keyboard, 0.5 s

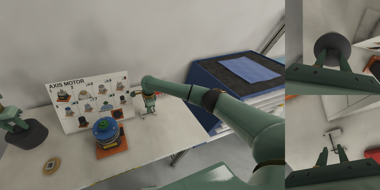R 33 563 425, 1 100 0, -27 0 96, 31. L -561 468 243, 0 100 0, 95 0 31, 39. Base. Camera 630, 0 72 69, 100 0 0

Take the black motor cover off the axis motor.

L> f51 s1 x10
